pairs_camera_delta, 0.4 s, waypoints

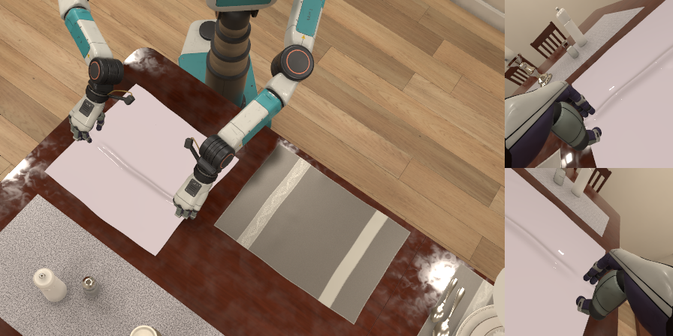R -465 -99 1681, -12 40 91, -59 71 -39, 32, tips 14 21 121, 21 67 123, 4 69 122, -12 63 120, -28 67 108. L -189 102 1628, -12 40 91, 59 -70 39, 27, tips 15 -23 122, 21 -62 123, 4 -67 123, -12 -63 120, -27 -67 108. Camera 1557, 12 -40 -91

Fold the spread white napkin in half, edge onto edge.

R: position x=-1 y=+1 z=+2 rotation rx=+0.0 ry=-0.1 rz=+0.0 grip=-13 thumb thumb_x=+1 thumb_y=+7 thumb_z=+1 index index_x=+0 index_y=-7 index_z=-1 middle middle_x=+0 middle_y=-7 middle_z=+1 ring ring_x=+0 ring_y=-10 ring_z=+0 little little_x=+0 little_y=-9 little_z=+0 | L: position x=+1 y=+2 z=+2 rotation rx=+0.1 ry=+0.0 rz=-0.1 grip=-14 thumb thumb_x=+0 thumb_y=-8 thumb_z=+0 index index_x=+0 index_y=+4 index_z=+0 middle middle_x=+0 middle_y=+8 middle_z=+0 ring ring_x=+0 ring_y=+10 ring_z=+0 little little_x=+0 little_y=+7 little_z=+0
